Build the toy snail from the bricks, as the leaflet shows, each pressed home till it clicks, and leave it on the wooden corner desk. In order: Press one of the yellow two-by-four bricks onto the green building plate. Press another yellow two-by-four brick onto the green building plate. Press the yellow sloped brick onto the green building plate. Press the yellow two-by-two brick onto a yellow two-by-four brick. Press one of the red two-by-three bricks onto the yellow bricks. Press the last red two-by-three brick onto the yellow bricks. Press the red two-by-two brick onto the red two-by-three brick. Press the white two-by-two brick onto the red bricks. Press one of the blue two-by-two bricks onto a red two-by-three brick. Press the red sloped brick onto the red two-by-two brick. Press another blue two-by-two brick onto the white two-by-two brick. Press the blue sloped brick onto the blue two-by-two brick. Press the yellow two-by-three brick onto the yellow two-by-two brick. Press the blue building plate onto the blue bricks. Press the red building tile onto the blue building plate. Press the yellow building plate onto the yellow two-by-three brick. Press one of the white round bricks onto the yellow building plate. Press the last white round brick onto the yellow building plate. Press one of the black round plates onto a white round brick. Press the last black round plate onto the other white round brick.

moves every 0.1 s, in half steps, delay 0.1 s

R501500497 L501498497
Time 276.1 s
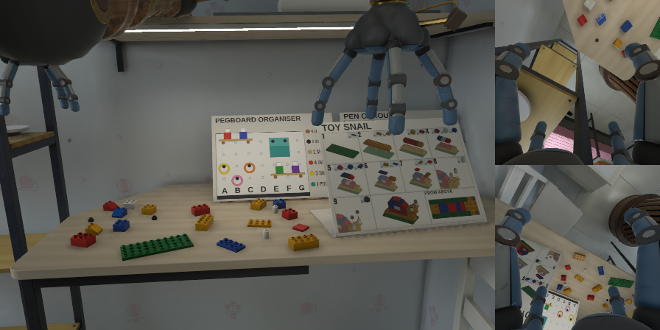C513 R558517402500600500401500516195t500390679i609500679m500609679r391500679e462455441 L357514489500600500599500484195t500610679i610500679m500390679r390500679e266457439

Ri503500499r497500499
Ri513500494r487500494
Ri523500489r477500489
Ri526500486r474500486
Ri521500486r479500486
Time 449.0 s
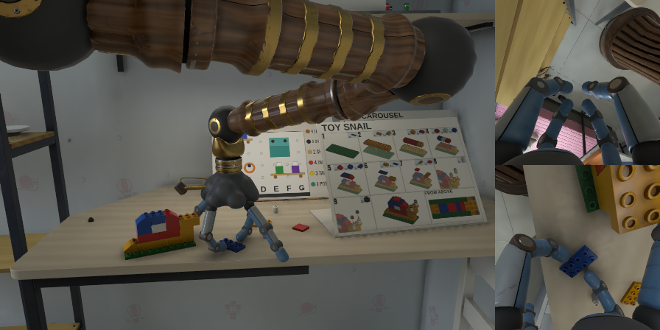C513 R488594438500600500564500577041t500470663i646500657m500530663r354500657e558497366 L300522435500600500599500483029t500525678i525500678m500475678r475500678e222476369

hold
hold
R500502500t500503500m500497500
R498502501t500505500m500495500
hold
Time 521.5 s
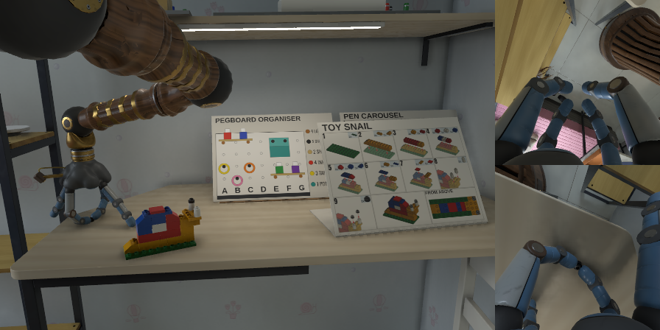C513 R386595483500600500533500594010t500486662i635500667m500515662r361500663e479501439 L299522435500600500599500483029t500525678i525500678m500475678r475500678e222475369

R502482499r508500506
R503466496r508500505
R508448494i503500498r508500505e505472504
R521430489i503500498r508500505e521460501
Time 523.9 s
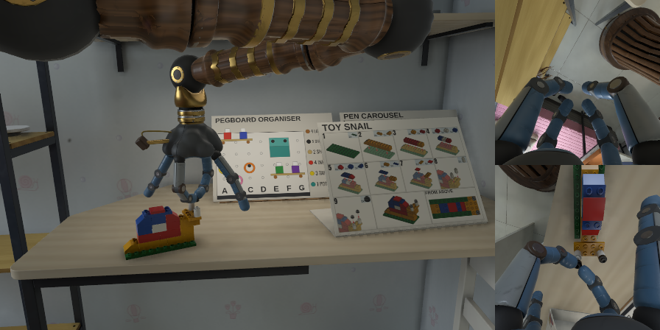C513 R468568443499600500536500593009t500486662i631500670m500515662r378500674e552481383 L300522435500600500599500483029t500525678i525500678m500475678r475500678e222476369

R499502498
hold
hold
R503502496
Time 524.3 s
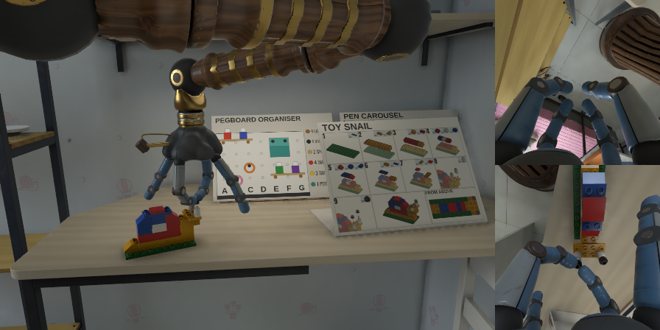C513 R468569443500600500536500593009t500486662i631500670m500515662r378500674e552482383 L299522435500600500599500483029t500525678i525500678m500475678r475500678e222476369

hold
R502502499
R501502497
hold
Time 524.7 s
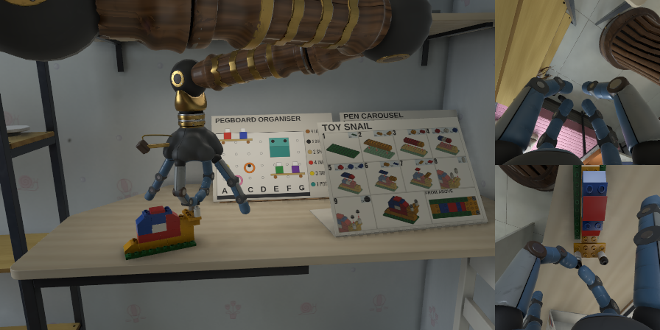C513 R468570443500600500536500593009t500486662i631500670m500515662r378500674e552482383 L299522435500600500599500483029t500525678i525500678m500475678r475500678e222476369

R501500497m499497498r501500501
hold
hold
R501500497
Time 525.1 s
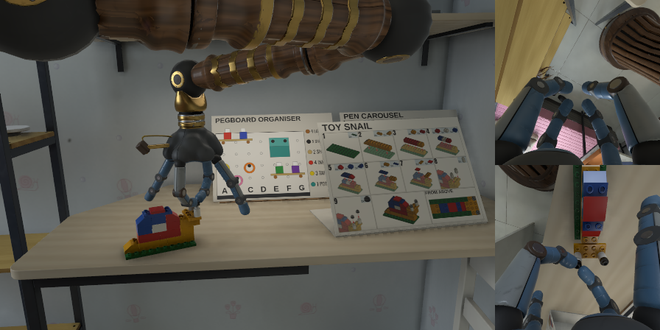C513 R468570443500600500536500593009t500486662i631500670m500515662r379500675e552482383 L299522435500600500599500483029t500525678i525500678m500475678r475500678e222476369

R501504497
R502506499
R502504499
hold
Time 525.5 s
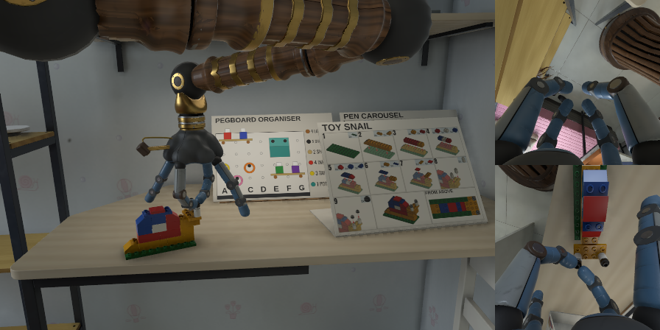C513 R468571443500600500536500593009t500486662i631500670m499515662r379500675e552483383 L299522435500600500599500483029t500525678i525500678m500475678r475500678e222476369

hold
R501502497
R501506497
R501506497
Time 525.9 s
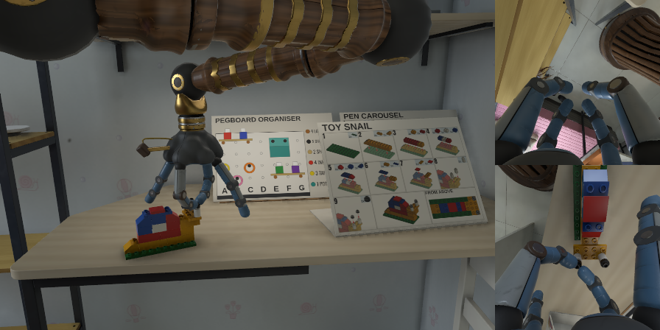C513 R468572443500600500536500593009t500486662i631500670m499515662r379500675e552483383 L299522435500600500599500483029t500525678i525500678m500475678r475500678e222476369

R501506497m501497498
hold
hold
R503502496
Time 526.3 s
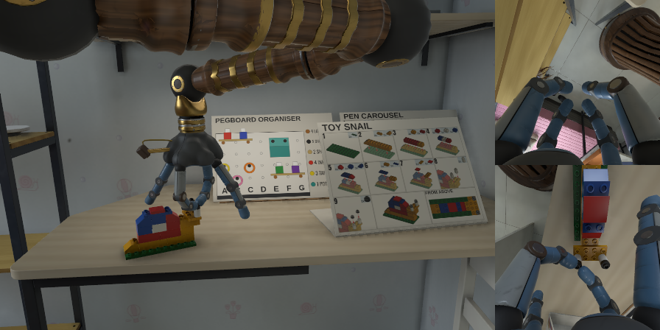C513 R468572443500600500536500593009t500486662i631500670m500515662r379500675e552484383 L299522435500600500599500483029t500525678i525500678m500475678r475500678e222476369

hold
Ri501500499m501497499
R502500499t500501500m500499500
R502496499t500499500i501500500m500501500
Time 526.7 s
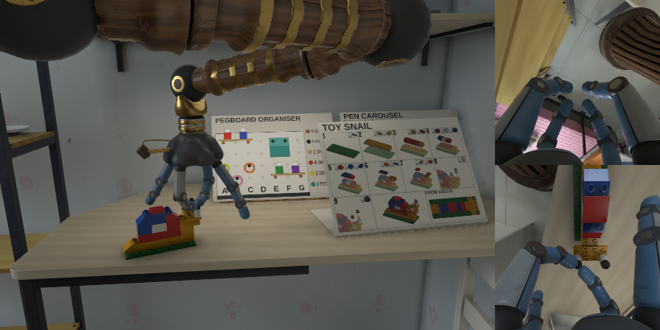C513 R468572443500600500536500593009t500486662i629500671m500515662r379500675e552484383 L299522435500600500599500483029t500525678i525500678m500475678r475500678e222476369

Rt500498500
R501496497t500497500m500503500
R501496497t500493500i507500495m500507500r491500495
Rt500491501i511500492m500508501r484500490
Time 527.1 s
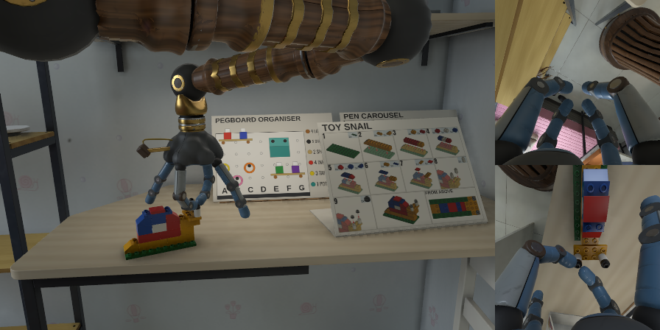C513 R468572443500600500536500593012t500485662i630500670m500516662r379500675e552484383 L299522435500600500599500483029t500525678i525500678m500475678r475500678e222476369

Ri512500491r484500489
Ri509500493r486500490
R501498497t500497500i505500495m500503500r490500492
R501494497t500493500i503500497m500508500r493500494
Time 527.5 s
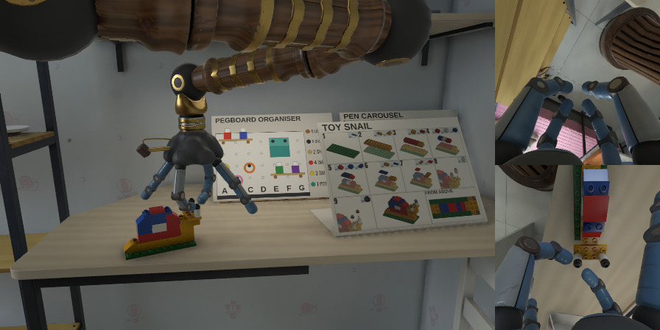C513 R468572443500600500536500593029t500476663i643500660m500524663r359500662e552483383 L299522435500600500599500483029t500525678i525500678m500475678r475500678e222476369

R501486497t500490501m500510501
R499478498r495500496
R500472496t500496501i501500499e498478505
R501460488500502500500m500502501r496500496
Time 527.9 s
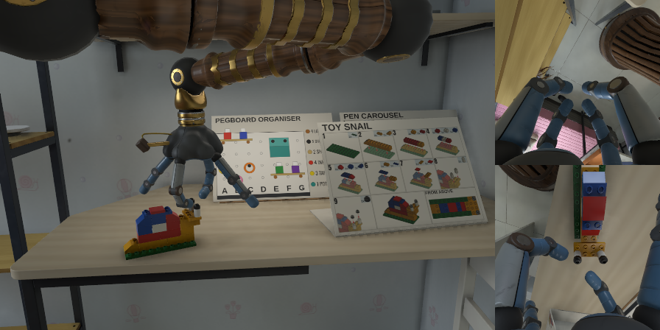C513 R468568443500600500536500593048t500466664i645500658m500534664r356500659e552482383 L299522435500600500599500483029t500525678i525500678m500475678r475500678e222476369

R499450480500504500500r499500499
R494448462
R491450453
R493452465
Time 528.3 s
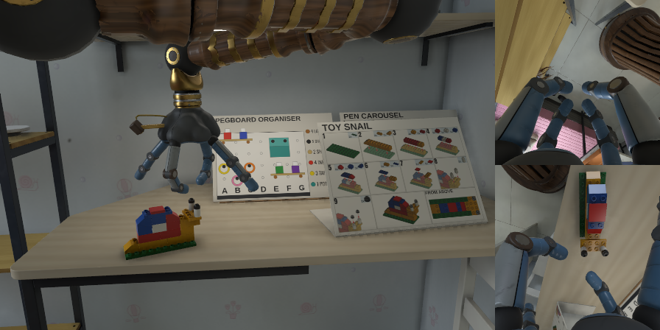C513 R467557437500600501538499593050t500465664i646500658m500535664r354500657e553476380 L299522435500600500599500483029t500525678i525500678m500475678r475500678e222476369

R495458482e497474499
R501472493498498501500e497476499
R504486495498496501500e497486499
R504494495
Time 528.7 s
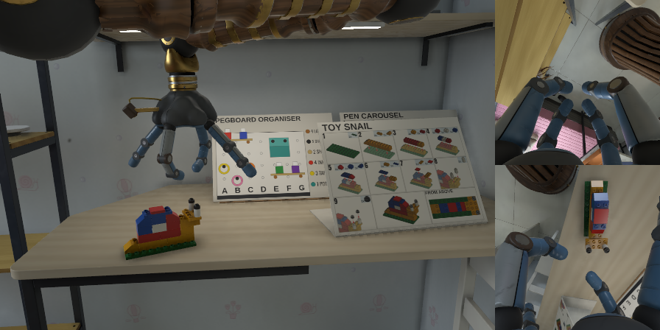C513 R466550434500600500537500593050t500465664i646500658m500535664r354500657e554470378 L299522435500600500599500483029t500525678i525500678m500475678r475500678e222476369

hold
hold
hold
hold
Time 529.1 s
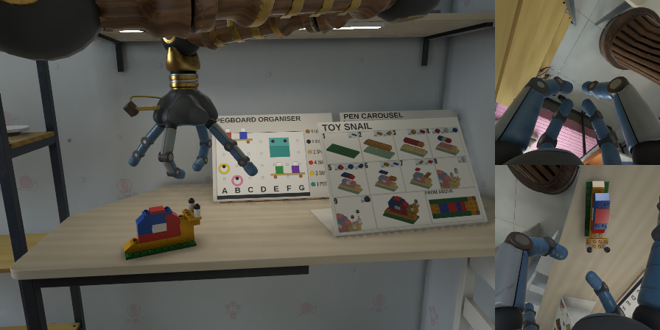C513 R467549433500600500536500593050t500465664i646500658m500535664r354500657e554469377 L299522435500600500599500483029t500525678i525500678m500475678r475500678e222475369

hold
hold
hold
hold
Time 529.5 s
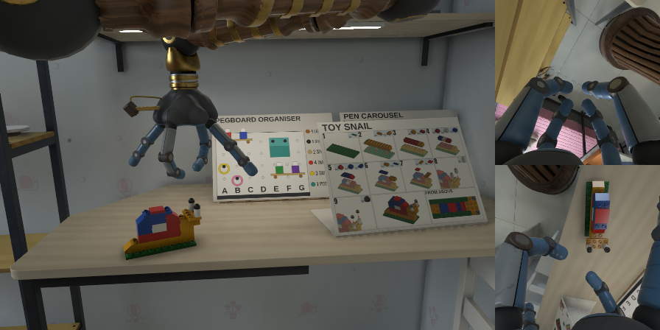C513 R467549433500600500536500593050t500465664i646500658m500535664r354500657e554469377 L299522435500600500599500483029t500525678i525500678m500475678r475500678e222475369

hold
hold
hold
hold
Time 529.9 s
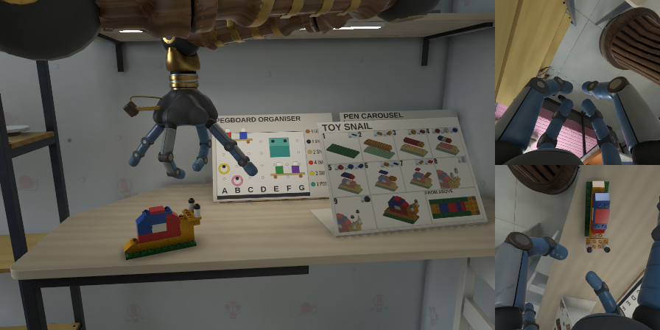C513 R467549433500600500536500593050t500465664i646500658m500535664r354500657e554469377 L299522435500600500599500483029t500525678i525500678m500475678r475500678e222475369

done
